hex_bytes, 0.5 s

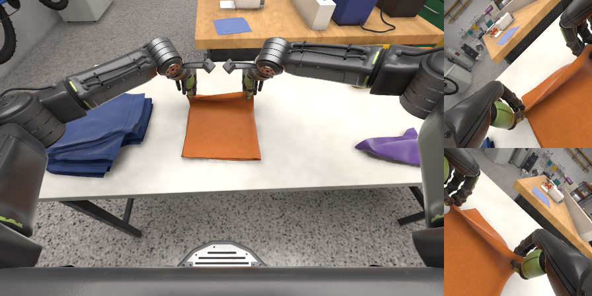R 89 430 529, 0 100 3, -15 -3 99, 3, tips 16 35 124, 21 54 126, 4 53 126, -13 48 122, -28 49 109. L -106 430 531, 0 100 3, -13 3 -99, 0, tips 15 -39 124, 22 -52 126, 4 -56 124, -13 -49 122, -28 -51 109. Base. Head 0 55. Camera 504, 0 82 57, 100 0 0

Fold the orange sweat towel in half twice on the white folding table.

7FF8077F87F97FD800FFF8008008008008008008008008008008008008008008008008007F880A7FF800FFF800800800800800800800800800800800800800800800800800800800800
